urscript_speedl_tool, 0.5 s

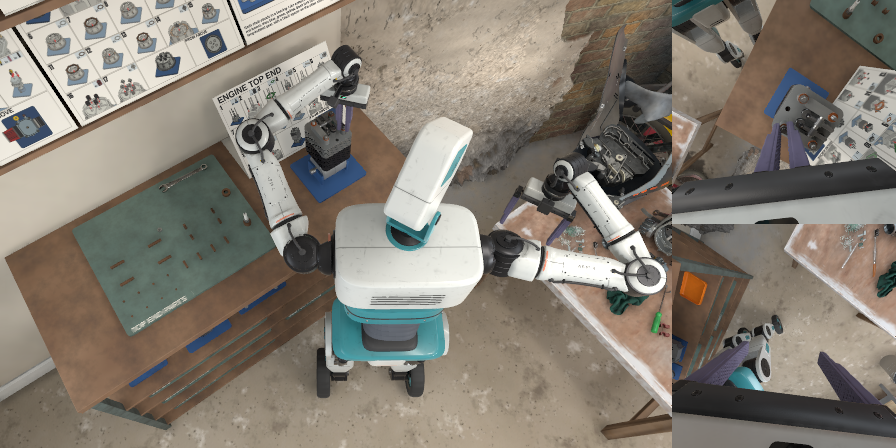R 570 1287 634, -10 98 -18, 87 0 -49, 128. L 46 1205 932, 1 100 0, -97 1 25, 12. Base. Camera 1465, 2 89 45, 100 -2 0

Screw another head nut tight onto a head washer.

speedl(in_tool([0.000, 0.000, 0.000, 0.00, 0.00, 0.00]), a=5) # right
rq_move(0) # right
speedl(in_tool([0.002, -0.001, 0.002, -0.01, -0.01, 0.54]), a=5) # left
rq_move(201) # left
set_base([0.000, 0.000, 0.000])
